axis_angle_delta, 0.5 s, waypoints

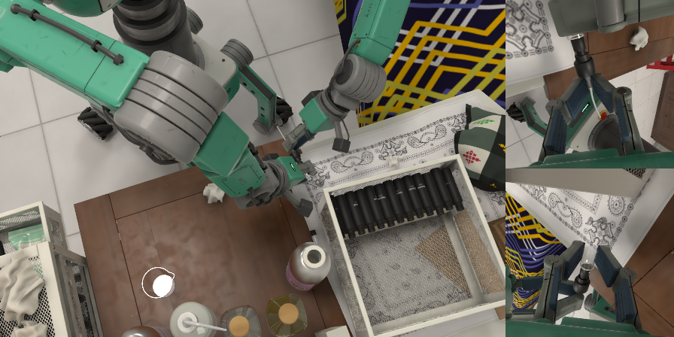R 490 -83 586, 25 57 -79, -31 -72 -62, 16. L 429 -50 590, -24 -57 -79, -32 -72 62, 6. Base. Camera 609 -393 1630, -20 23 -95, 80 60 -2

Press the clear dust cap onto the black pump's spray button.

right position: -0.3 0.1 0.1; gripper: 1.0
left position: 0.0 0.0 0.0; gripper: 0.0
base: 0.0 0.0 0.0
